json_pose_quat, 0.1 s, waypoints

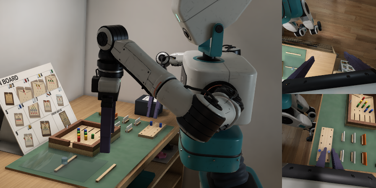R 224 -505 70, 14 36 -92, 94 -35 0, 20. L 359 361 289, 0 0 -100, 0 100 0, 128. Base. Camera 280 1494 733, 0 -96 -27, -100 -2 7
{"right": {"position": [0.224, -0.505, 0.070], "rotation": [0.111, -0.805, -0.560, -0.162], "gripper": 0.020}, "left": {"position": [0.359, 0.361, 0.289], "rotation": [0.000, -0.001, 1.000, 0.000], "gripper": 0.128}, "base": [0.000, 0.000, 0.000]}

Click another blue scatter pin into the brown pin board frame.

{"right": {"position": [0.224, -0.507, 0.052], "rotation": [0.112, -0.803, -0.563, -0.162]}, "left": {"position": [0.360, 0.361, 0.288]}}
